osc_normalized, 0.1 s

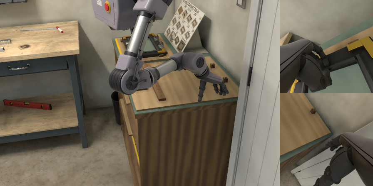R 257 -318 92, -1 -10 -100, 100 5 -2, 96, tips 15 -12 123, 26 105 124, 5 106 125, -16 106 122, -40 102 103. L 443 652 34, 0 0 -100, -9 -100 0, 0, tips 15 -35 109, 22 -57 110, 5 -44 67, -12 -41 60, -27 -39 54. Base. Camera -613 -1240 843, 42 76 -51, 86 -50 -4

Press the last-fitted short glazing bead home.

[0.000, 0.000, 0.000, 0.000, 0.000, 0.000, -1.00, 0.000, 0.000, 0.000, 0.000, 0.000, 0.000, 0.000, 0.000, 0.000, 0.000, 0.000, 0.000, 0.000, 0.000, 0.000, 0.000, 0.000, 0.000, 0.000, 0.000, 0.000, 0.99, 0.000, 0.006, 0.000, 0.000, -0.019, 0.006, 0.000, 0.000, 0.000, 0.000, 0.000, 0.000, 0.000, 0.000, 0.000, 0.000, 0.000, 0.000]
